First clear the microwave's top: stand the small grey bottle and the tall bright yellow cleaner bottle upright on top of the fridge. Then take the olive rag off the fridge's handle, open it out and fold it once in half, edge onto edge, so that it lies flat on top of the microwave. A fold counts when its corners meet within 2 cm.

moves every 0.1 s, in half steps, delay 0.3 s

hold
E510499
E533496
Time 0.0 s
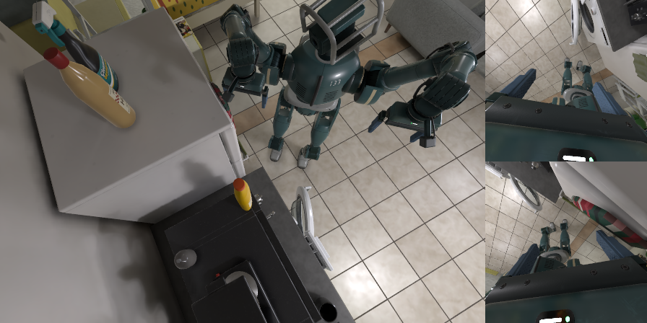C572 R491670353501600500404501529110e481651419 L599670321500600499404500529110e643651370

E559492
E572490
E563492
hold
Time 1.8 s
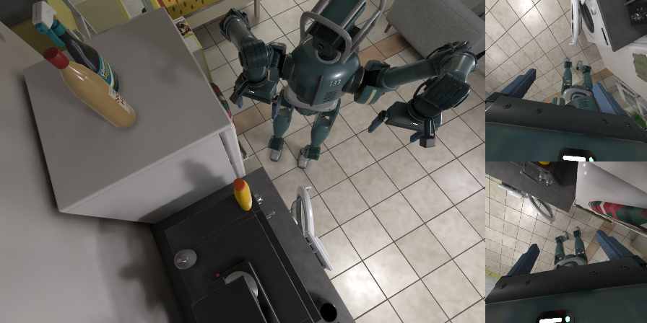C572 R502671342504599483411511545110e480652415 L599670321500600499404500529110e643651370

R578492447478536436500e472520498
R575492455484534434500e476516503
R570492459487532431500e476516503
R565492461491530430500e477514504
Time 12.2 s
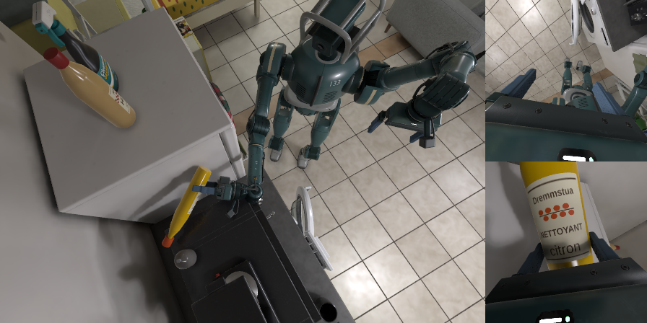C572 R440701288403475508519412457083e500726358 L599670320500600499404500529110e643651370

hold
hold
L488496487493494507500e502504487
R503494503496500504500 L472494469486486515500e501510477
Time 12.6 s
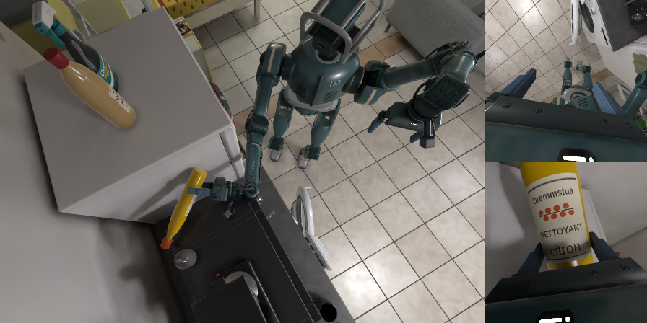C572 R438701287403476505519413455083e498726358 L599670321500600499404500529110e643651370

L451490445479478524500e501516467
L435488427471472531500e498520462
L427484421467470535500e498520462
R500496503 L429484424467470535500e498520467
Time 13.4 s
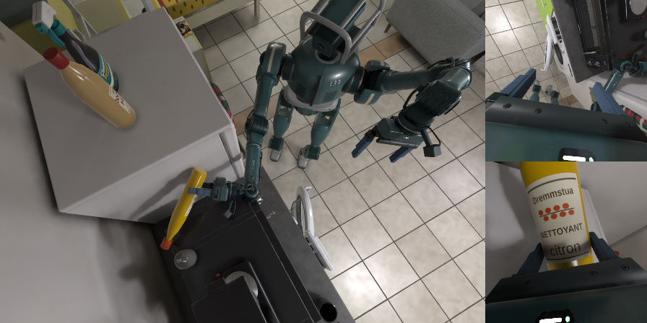C572 R438701287403475505520413456083e498726358 L580666300474591467403474505110e642656360

hold
hold
hold
hold
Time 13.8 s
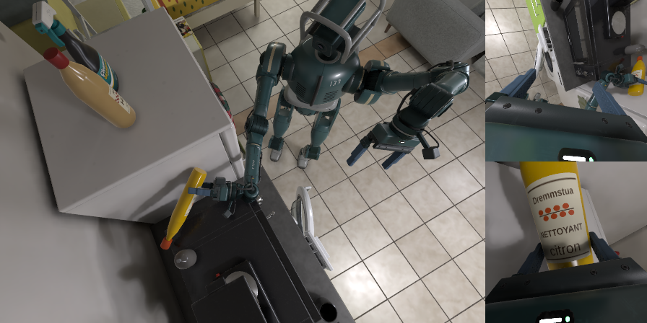C572 R438701287403475505520413456083e498726358 L576665295470587460405468501110e641657358

L503498503
hold
L503498503
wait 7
L501500501
hold
hold
R500506494499496501500
R498516486499492501500
R494522478499488501500
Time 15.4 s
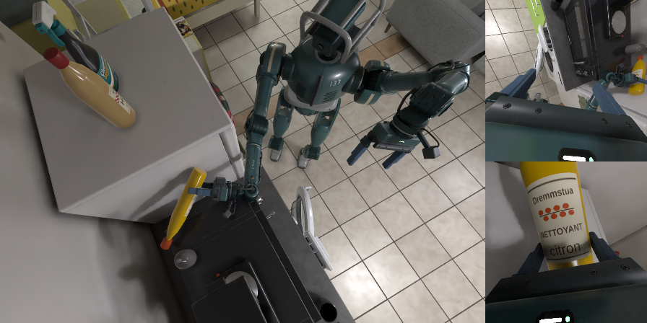C572 R438701287403475505520413456083e498726358 L576665296470587460405468501110e642657359

R493520477499486501500
R494516476500486500500
R496510474499484499500
R502502485496488496500
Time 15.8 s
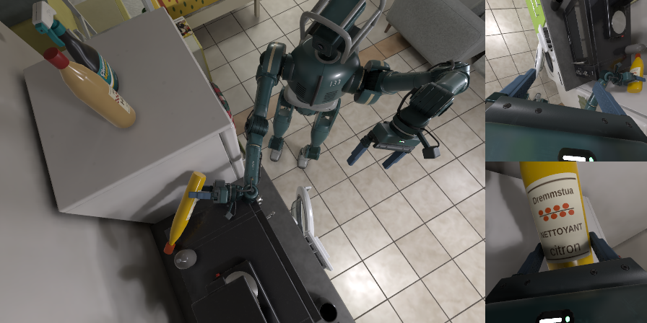C572 R437705283403476499523413457083e498727358 L576665296470587460405468501110e642657359

R506498498495492494500
R510496505496496493500
R511496506496496493500
R512496505493496493500
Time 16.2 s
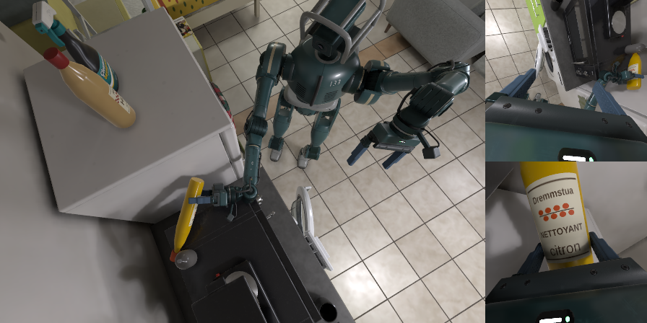C572 R437708279403479490523412459083e497729359 L576665296470587460405468501110e642657359

R511498503493496493500
R510496505493496493500
R511498503495496491500
R511496503495496494500
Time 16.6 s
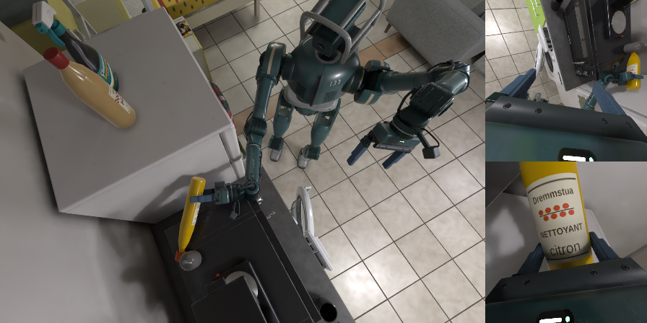C572 R439708280402485487518410461083e497734360 L576665296470587460405468501110e642657359

R510496505496496496500
R505496503
R501496501497500500500
hold
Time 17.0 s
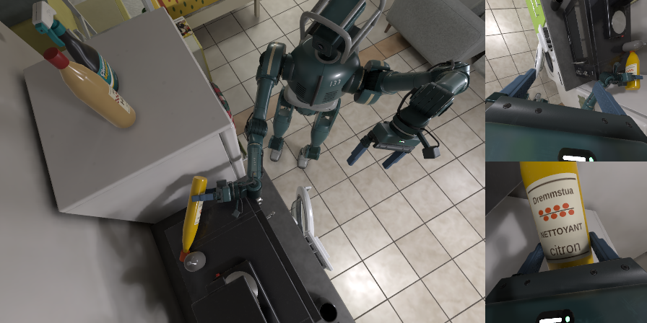C572 R441708280402491485514408463083e497735360 L576665296470587460405468501110e642657359

hold
hold
hold
R503494503
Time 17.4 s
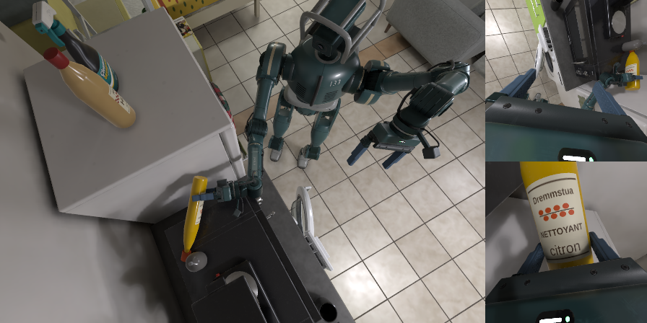C572 R441708280401493485512408463083e498736360 L576665296470587460405468501110e642657359

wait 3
R495496494497498505500
R487494485498496510500
R486494478499494514500
R489494475499494514500
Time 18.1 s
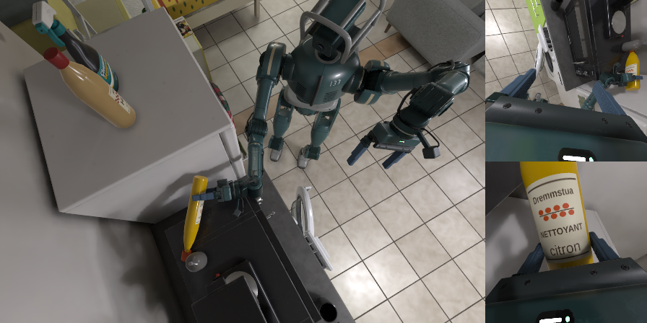C572 R441708280401493485512408463083e498736360 L576665296470587460405468501110e642657359

R492496473501492513500
R493494474501492510500
R500494482500492503500
R506492489499492496500
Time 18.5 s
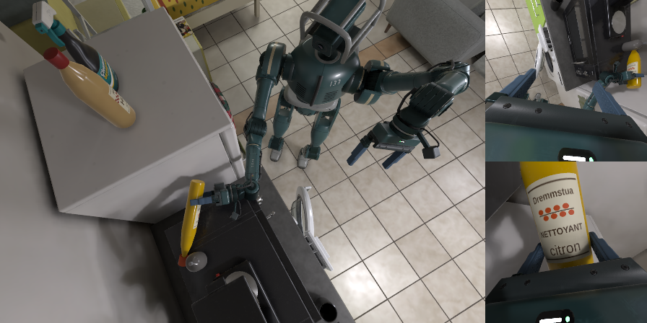C572 R438708276403485481521409463083e497733359 L576665296470587460405468501110e642657359

R510492494498492491500
R511492498498494491500
R510492499498494489500
R508492501498494489500
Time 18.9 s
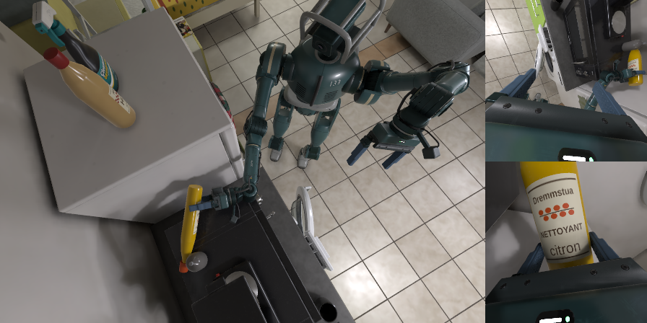C572 R438708271404484475525410463083e497730359 L576665296470587460405468501110e642657359

R507492502499492490500
R507492502499492490500
R505492503499492490500
R507490502498492491500
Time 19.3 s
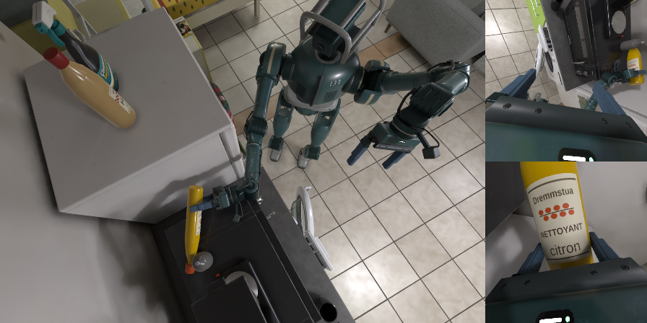C572 R440707271405492471518409463083e497731359 L576665296470587460405468501110e642657359

R507492502498492491500
R507492502499494493500
R505494503499496496500
hold
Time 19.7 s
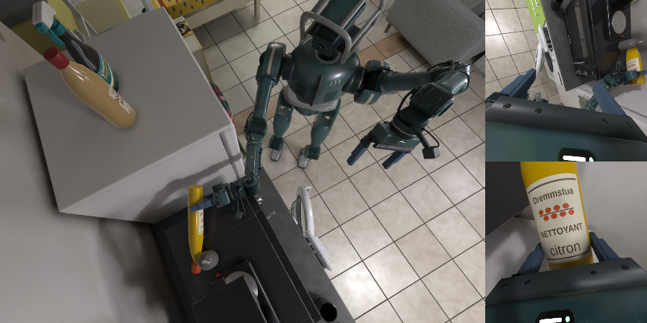C572 R441706271406500465513408463083e497734359 L576665296470587460405468501110e642657359

hold
hold
R504494502497498497500
R507494505498496494500
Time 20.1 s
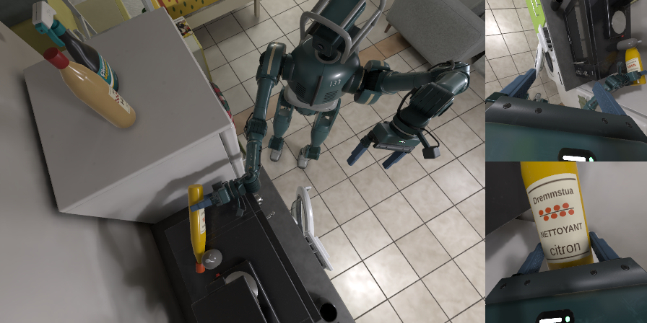C572 R442706271407505463511408462083e497735360 L576665296470587460405468501110e642657359

R510494505499492493500
R512496505499490493500
R514494506499492493500
R515494508501492492500
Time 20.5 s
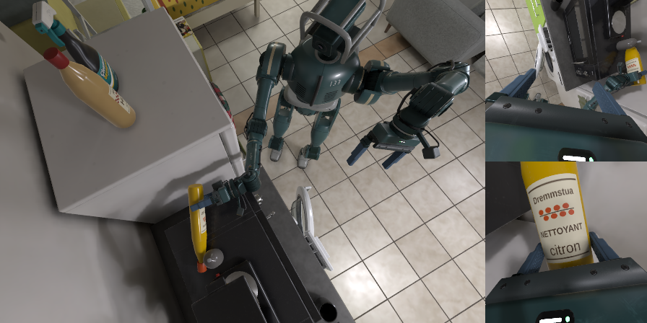C572 R442705271408508461509408462083e497735360 L576665296470587460405468501110e642657359

R518494508501492492500
R519494510500492494500
R521494511499494496500
R522494513499494496500
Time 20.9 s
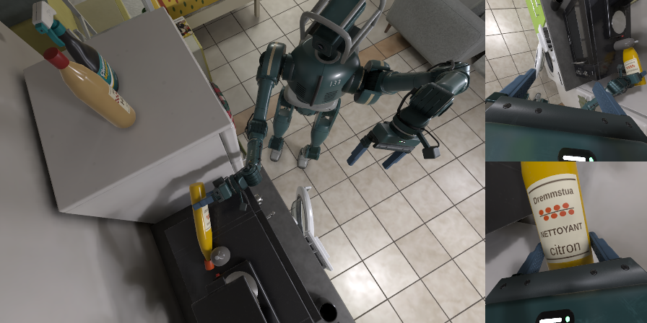C572 R445705272412514455505408460083e498737360 L576665296470587460405468501110e642657359

R522494513499494496500
R522494513500496497500
R522494513499498499500e517510498
R522494513499498499500
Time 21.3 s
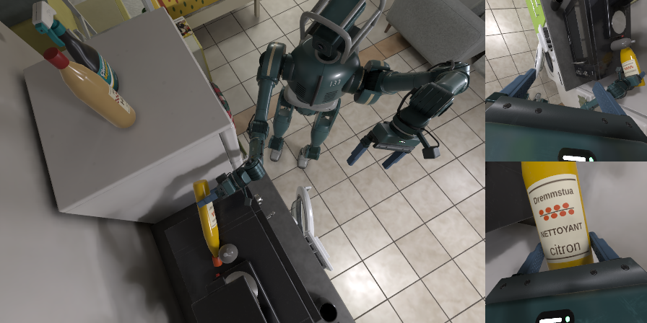C572 R449705274415518451504409459083e500740360 L576665296470587460405468501110e642657359

R520494514
R520492514
R522492515497498500500
R519490515496500498500
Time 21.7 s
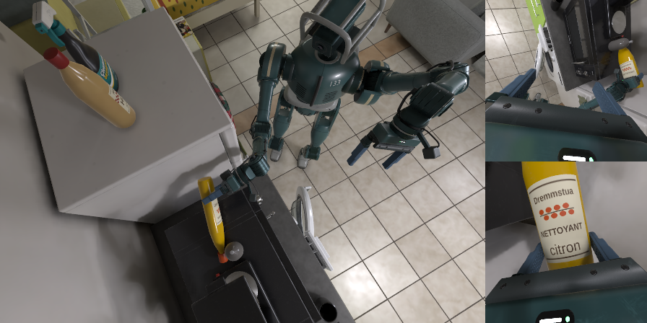C572 R454704277416520450503409458083e503743361 L576665296470587460405468501110e641657359

R507484517490506498500
R496480520485510498500
R494484514487508498500
hold
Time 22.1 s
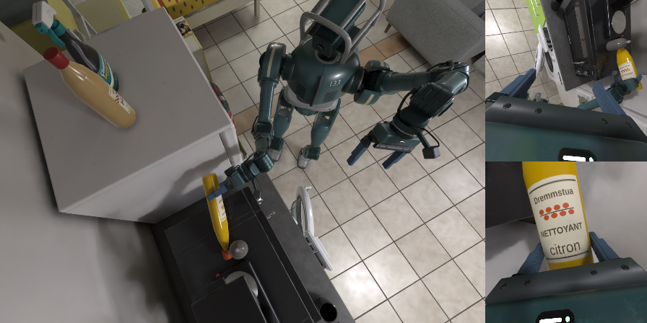C572 R457703280416521450502409458083e505744361 L576665296470587460405468501110e641657359

hold
hold
hold
R503482503492512499500
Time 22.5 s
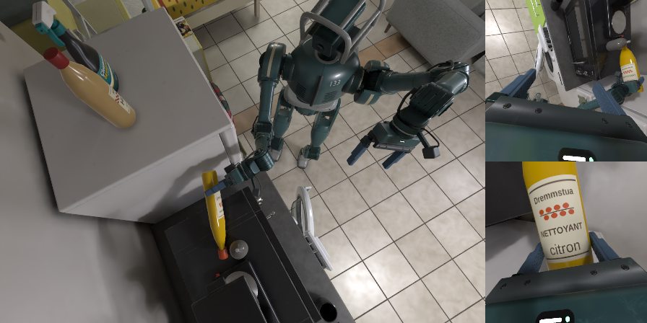C572 R456701282414519453499407463083e505744361 L576665296470587460405468501110e641657359

R507466507486522499500
R520438514484518500500
R530416522486510499500
R532400527486508499500
R532398527486506499500
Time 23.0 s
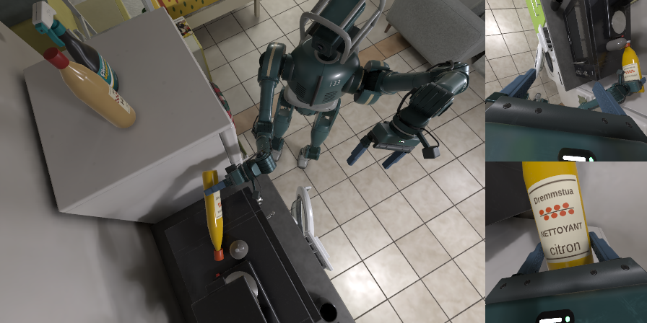C572 R456699282411518458497406466083e506740359 L576665296470587460405468501110e641657359

R531398529485504498500
R528400531483502496500
R526400536482502495500
R523402541479498492500
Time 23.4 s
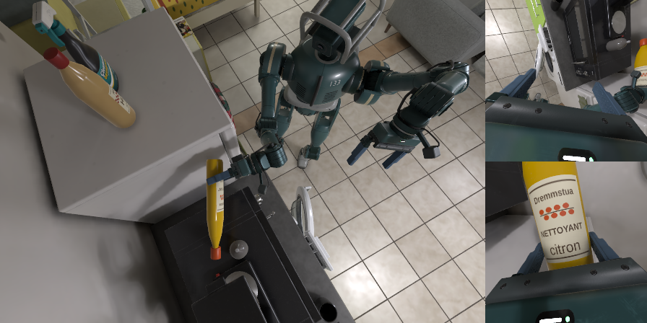C572 R463679287407516465493404475083e509726357 L576665296470587460405468501110e641657359

R518402548474494489500
R511408554470490487500
R500414567464486481500
R491426577458482476500
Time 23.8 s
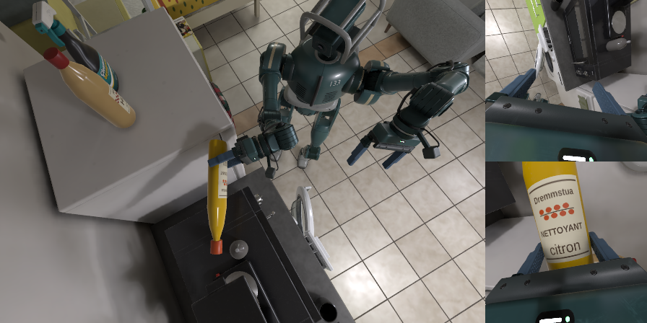C572 R468659294408517465488402485083e512711357 L576665296470587460405468501110e641657359

R481442587452480473500
R473460590451480472500
R469474592449480470500
R465482593448480469500
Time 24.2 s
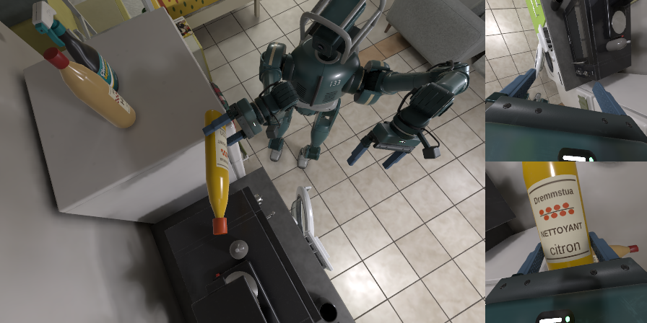C572 R469641307415519451474404507083e512701359 L576665296470587460405468501110e641657359

R465488593448482469500
R463490594448484469500e502478506
R466494594448486469500
R466494594447486470500
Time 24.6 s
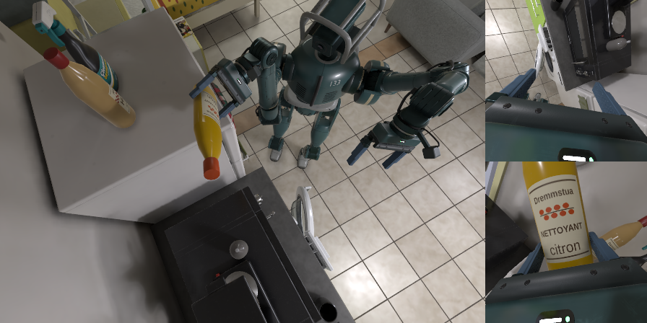C572 R463635326429516431450420533083e511700359 L576665296470587460405468501110e641657359

R465494596445488471500
R463494597445490474500
R465492596443494478500
R466492594444498483500
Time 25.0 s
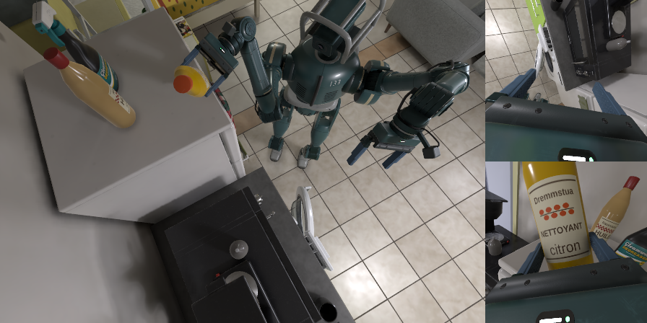C572 R456633344439505421432446549083e511696360 L576665296470587460405468501110e641657359

R470498578451504490500
R473506556458510497500e482524495
R480520523476508500500e481540488
R487526498
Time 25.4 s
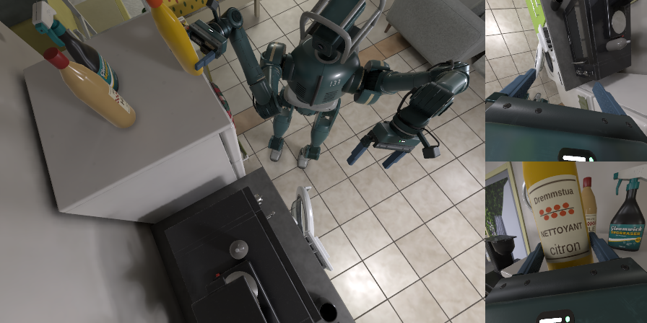C572 R447632367443479420421487560083e509690362 L576665296470587460405468501110e642657359

R495518488
hold
hold
hold
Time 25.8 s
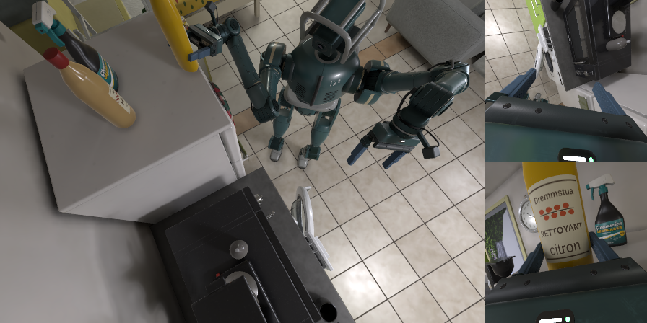C572 R442636375439465429424501565083e507696360 L576665296470587460405468501110e642657359

hold
hold
hold
R501496499
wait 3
R501500501
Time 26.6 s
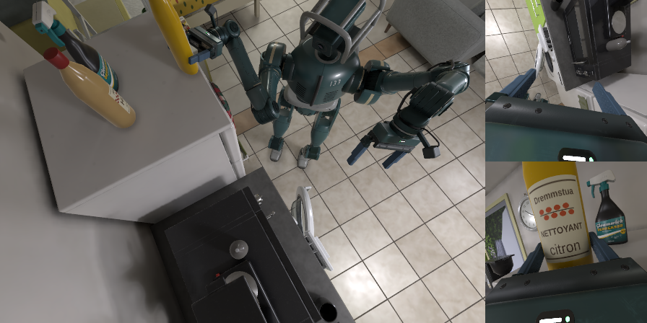C572 R442637374439465429424501565083e507697360 L576665296470587460405468501110e642657359

R501504501
R500508500
R501508499e490510501
R501508499e483516499
R500498500497500500500e500502500
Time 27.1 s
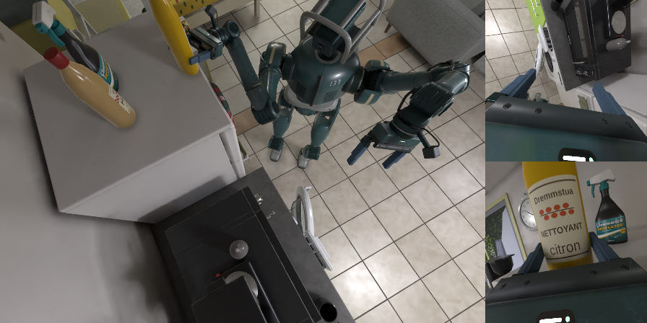C572 R442638374439465429424501565083e507698360 L576665296470587460405468501110e642657359

R499498499499500499500e507490505
hold
hold
hold
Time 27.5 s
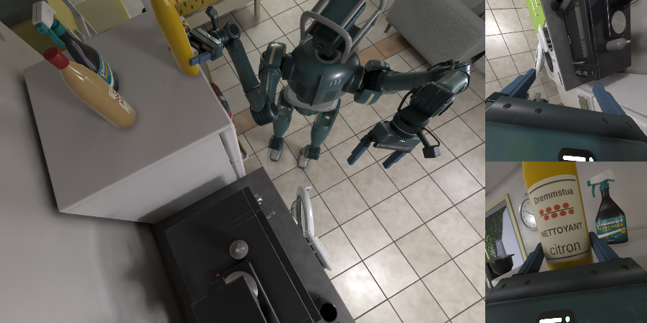C572 R442638374440464429424501565083e506700359 L576665296470587460405468501110e642657359

hold
R500498500500500500527
R500500500504500499500
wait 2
R500502500
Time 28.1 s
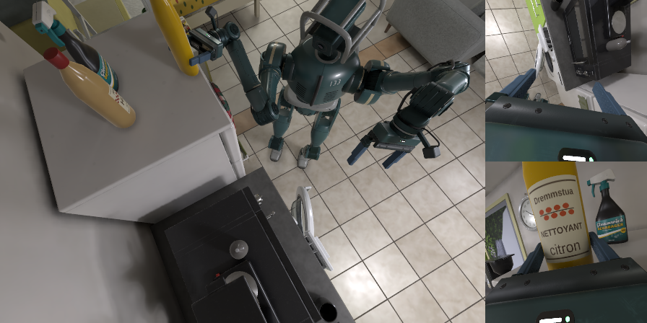C572 R442638374440464429424500565088e506699359 L576665296470587460405468501110e642657359

hold
hold
R505500509
R516500521501498499500
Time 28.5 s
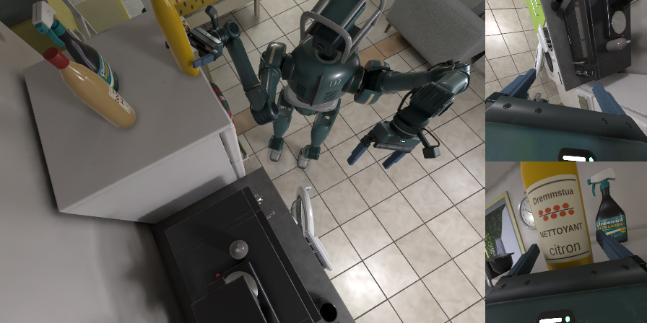C572 R442638374439466428424500565110e506699360 L576665296470587460405468501110e642657359

R530498540
R543496558501498499500
R545496557
R536498543
